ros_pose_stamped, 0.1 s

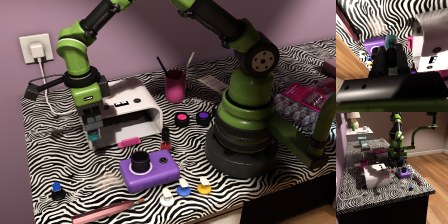R 343 -79 145, -8 0 -100, 0 -100 0, 18. Camera 422 545 588, -31 -76 -57, -93 38 0
pose: {position: {x: 0.3427, y: -0.0787, z: 0.1447}, orientation: {x: -0.999, y: 0.001, z: 0.042, w: 0.001}}
gripper: {position: 0.0184}

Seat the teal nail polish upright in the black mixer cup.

pose: {position: {x: 0.3139, y: -0.0555, z: 0.1486}, orientation: {x: -0.999, y: 0.001, z: 0.044, w: 0.003}}
gripper: {position: 0.0125}
